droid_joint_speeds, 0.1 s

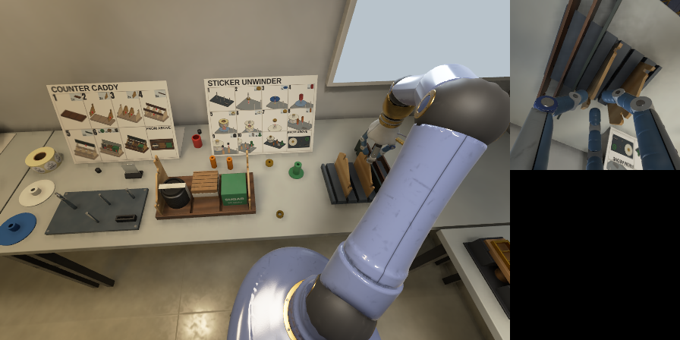R joints 39 36 12 88 -11 56 -112, 507 -273 144, 1 -5 -100, 0 100 -5, 24, tips 0 -20 147, 17 10 147, -17 10 146. Torso joints 487. Base. Camera 14 147 743, 60 -3 -80, -5 -100 0

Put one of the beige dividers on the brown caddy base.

[-0.01, 0.05, -0.01, 0.05, -0.02, -0.10, 0.03, 0.83, 0.000, 0.000, 0.000, 0.000, 0.000, 0.000, 0.000, 0.000, 0.000, -0.001, 0.000, 0.000, 0.00]
